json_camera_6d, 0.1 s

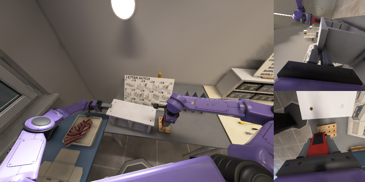R 186 194 592, -2 67 74, 13 -73 67, 46. L -202 120 693, 100 5 -5, 0 67 74, 16. Base. Head -10 48. Camera 759, 0 -67 -74
{"right": {"position": [0.186, 0.194, 0.592], "rotation": [-0.991, -0.112, 0.072, 0.132, -0.733, 0.667], "gripper": 0.046}, "left": {"position": [-0.202, 0.120, 0.693], "rotation": [-0.068, 0.742, -0.667, 0.004, 0.669, 0.743], "gripper": 0.016}, "base": [0.000, 0.000, 0.000], "head": [-0.176, 0.839]}

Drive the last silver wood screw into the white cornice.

{"right": {"position": [0.186, 0.194, 0.593], "rotation": [-0.991, -0.111, 0.074, 0.132, -0.733, 0.667], "gripper": 0.036}, "left": {"position": [-0.202, 0.121, 0.694], "rotation": [-0.067, 0.742, -0.668, 0.003, 0.669, 0.743], "gripper": 0.000}, "base": [0.000, 0.000, 0.000], "head": [-0.175, 0.839]}
